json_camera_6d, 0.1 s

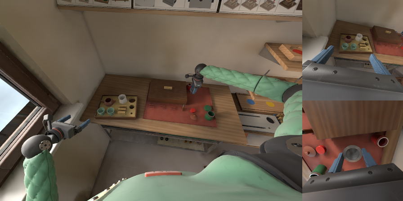R 359 -92 1028, 0 61 79, 2 -79 61, 55. L -396 103 656, 19 -36 91, 98 17 -13, 110. Base. Head -13 52. Camera 869, 0 -61 -79
{"right": {"position": [0.359, -0.092, 1.028], "rotation": [-1.000, -0.011, 0.014, 0.017, -0.791, 0.612], "gripper": 0.055}, "left": {"position": [-0.396, 0.103, 0.656], "rotation": [0.111, -0.917, -0.384, 0.975, 0.175, -0.135], "gripper": 0.110}, "base": [0.000, 0.000, 0.000], "head": [-0.226, 0.909]}

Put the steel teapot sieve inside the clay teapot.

{"right": {"position": [0.337, -0.111, 0.998], "rotation": [-1.000, -0.010, 0.014, 0.016, -0.789, 0.615], "gripper": 0.053}, "left": {"position": [-0.396, 0.103, 0.656], "rotation": [0.110, -0.917, -0.384, 0.975, 0.174, -0.136], "gripper": 0.110}, "base": [0.000, 0.000, 0.000], "head": [-0.224, 0.908]}
